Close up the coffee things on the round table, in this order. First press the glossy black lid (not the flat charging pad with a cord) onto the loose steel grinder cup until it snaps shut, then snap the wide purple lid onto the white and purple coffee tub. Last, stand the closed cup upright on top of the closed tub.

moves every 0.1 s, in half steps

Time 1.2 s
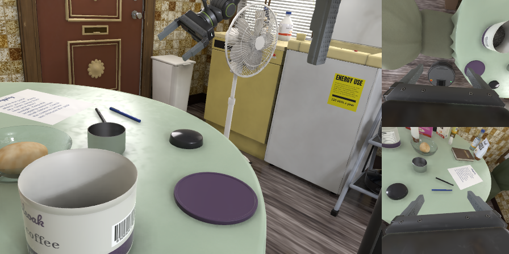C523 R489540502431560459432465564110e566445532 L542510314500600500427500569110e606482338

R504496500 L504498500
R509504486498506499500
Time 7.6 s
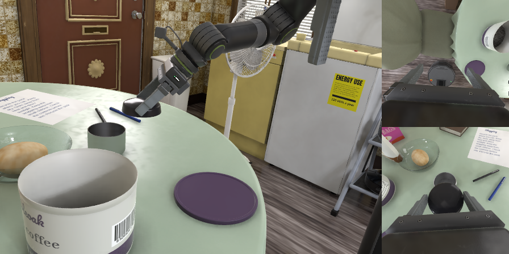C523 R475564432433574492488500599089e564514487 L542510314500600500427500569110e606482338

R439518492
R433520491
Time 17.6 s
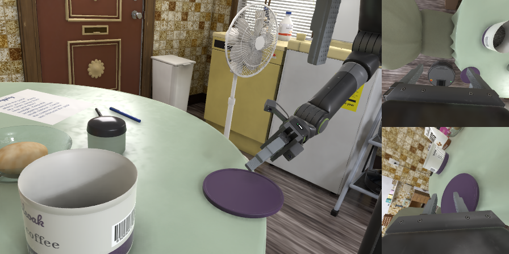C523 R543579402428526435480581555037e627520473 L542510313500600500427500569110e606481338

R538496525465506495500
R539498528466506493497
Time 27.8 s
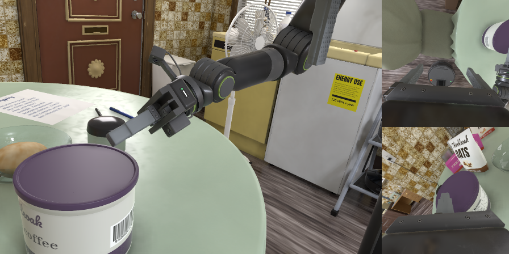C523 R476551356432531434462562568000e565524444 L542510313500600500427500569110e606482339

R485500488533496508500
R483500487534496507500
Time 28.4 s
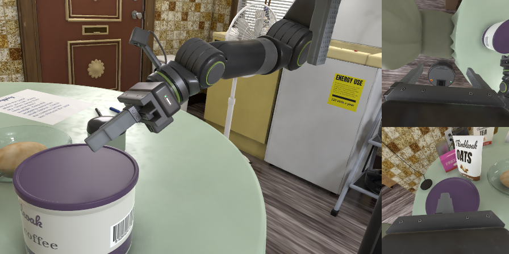C523 R469552352432551448454526585000e557520434 L542510313500600500427500569110e606482339

R486502491534496500500
R488506491535498498500
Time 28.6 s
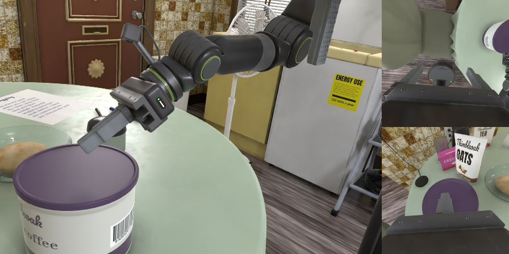C523 R467553351433558454453514587000e555517429 L542510313500600500427500569110e606482339

R493516495529498496500
R498522499524498494500
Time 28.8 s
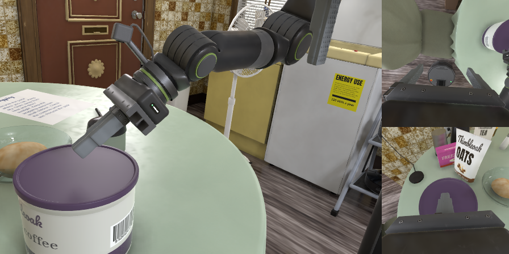C523 R466554350434564461452504588000e553515425 L542510313500600500427500569110e606482339

R501514503514500497500
hold
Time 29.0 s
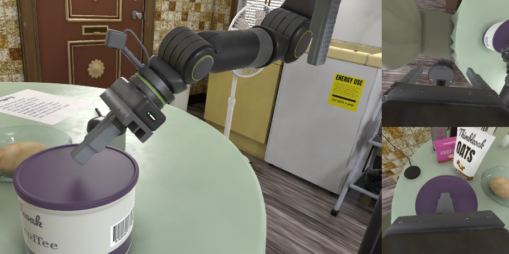C523 R465557350435567465452500588000e552514423 L542510313500600500427500569110e606482339

R504498501
hold
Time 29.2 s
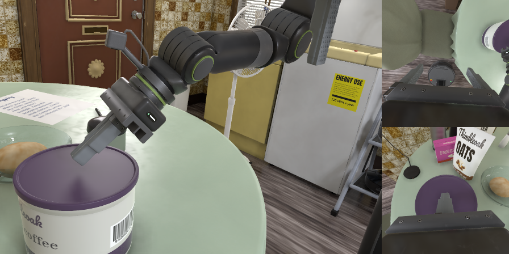C523 R465557350435567465452500588000e552514423 L542510313500600500427500569110e606482339

hold
R503502499
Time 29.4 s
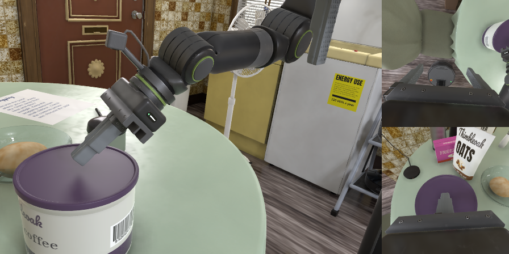C523 R465557350435567465452500588000e552514423 L542510314500600500427500569110e606482339

R501508496
R503510499
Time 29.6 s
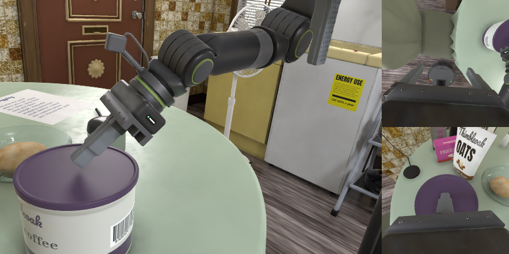C523 R465558350435567465452500588000e552514422 L542510313500600500427500569110e606482339

R504510501
R504512501
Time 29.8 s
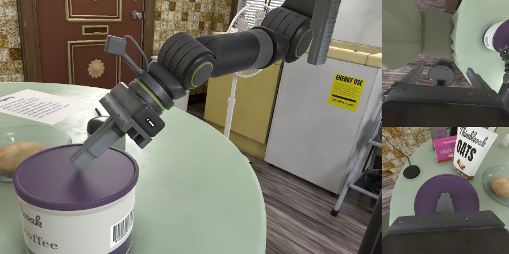C523 R465558349434567464452500588000e552514422 L542510313500600500427500569110e606482339

R504518501
R503522503
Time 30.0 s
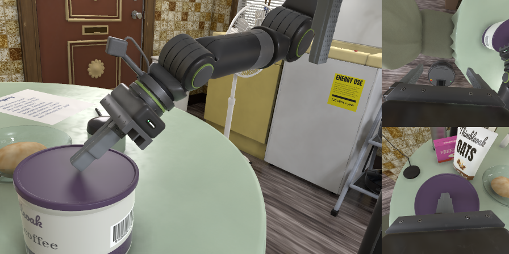C523 R465559349434566464452500588000e552513422 L543510314500600500427500569110e606482339

R503526503
R504530506
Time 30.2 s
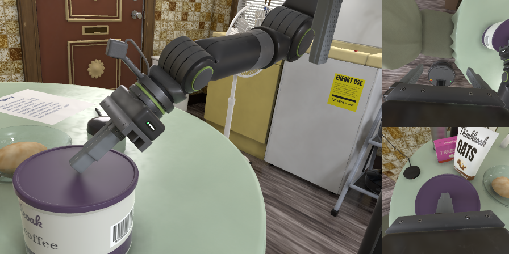C523 R465560349434565464452500588000e551513422 L543510314500600500427500569110e606482339

R504532506
hold
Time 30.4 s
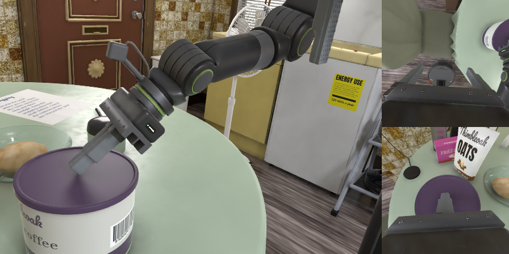C523 R465560349433565463452500588000e551513421 L543510314500600500427500569110e606481338

hold
hold
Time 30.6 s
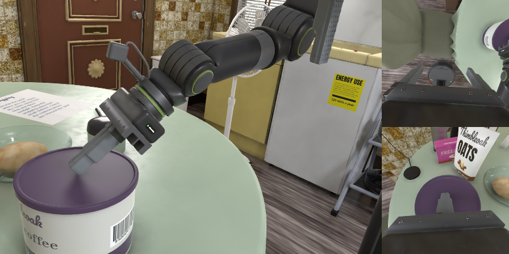C523 R465560349433564463452500588000e551513421 L543510314500600500427500569110e606481338

R511496511505502493522
R516464519505502493540
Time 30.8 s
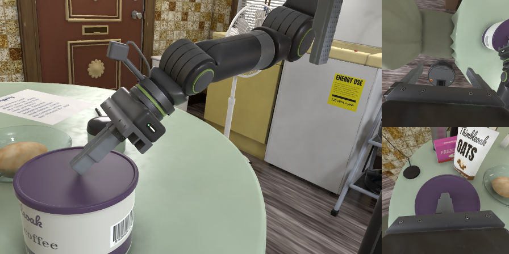C523 R466560350434566465452500588000e552514422 L542510313500600500427500569110e606481338

R513448539501504498540
R516460570501510498540
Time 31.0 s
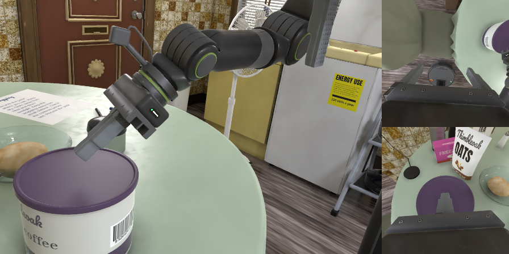C523 R466554353434567466454500589000e553516426 L541510313500600500427500569110e606482338

R518486593501512498540
R516506598500512500540
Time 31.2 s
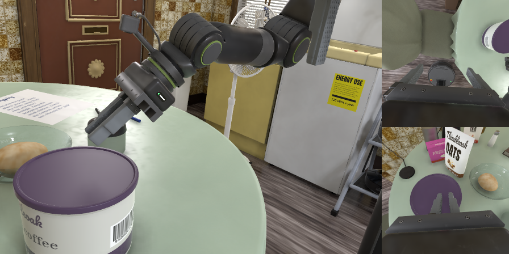C523 R468553363433568469458500591023e555519434 L542510313500600500427500569110e606482339

R513518599500514500539
R510518596500514500535
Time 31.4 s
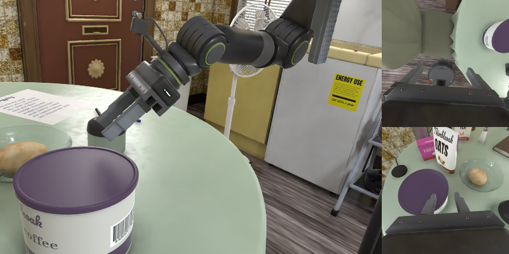C523 R470555374432568472462500593052e558521443 L542510314500600500427500569110e606482339

R512518597500514500500
R514516597500514500516
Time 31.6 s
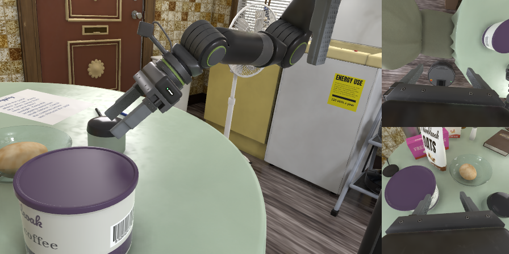C523 R470556382431568475466500594072e560522451 L542510314500600500427500569110e606482339

R514516597500514500500
R514518597500514500510
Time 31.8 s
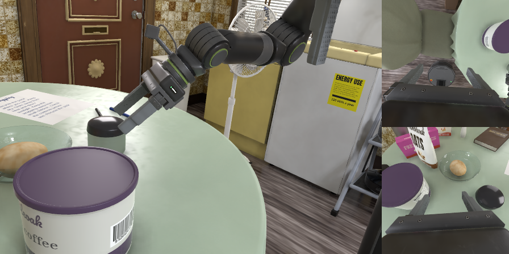C523 R472559396429568479472500596083e562522460 L542510313500600500427500569110e606482338

R512518597501514498500
R512516597501512498510
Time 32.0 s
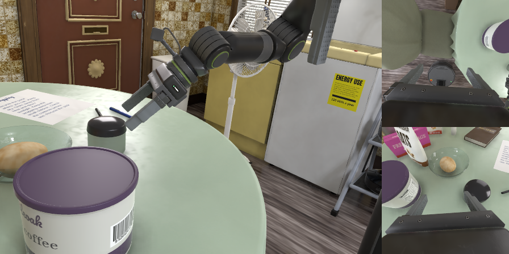C523 R473561407429568483478500597093e564521468 L542510314500600500427500569110e606482338

R512516597502512501500
R514516593502514501507
